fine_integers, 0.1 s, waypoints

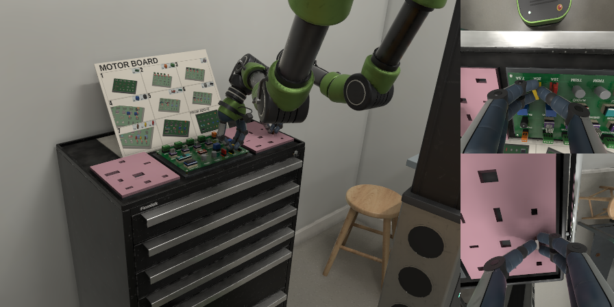R 550 -293 35, -1 -3 -100, -12 -99 3, 1, tips 0 -9 145, 12 8 147, -12 9 146. L 531 -66 48, 0 -6 -100, 21 98 -5, 0, tips 0 8 144, 12 -6 145, -12 -8 145. Base. Camera -286 844 593, 61 -67 -43, -73 -68 3
55015,-29264,3475,31052,-1875,-63,79,0,-938,14458,1151,835,14666,-1151,867,14639,53128,-6648,4817,3275,31198,-868,0,0,751,14399,1151,-618,14498,-1152,-779,14549,0,0,0

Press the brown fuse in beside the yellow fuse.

55096,-29274,3439,31059,-1868,-2,0,0,-65,14062,1152,-10,14315,-1151,42,14302,53207,-6667,4783,3273,31198,-848,0,0,447,14297,1152,-417,14408,-1151,-278,14348,29,-78,4
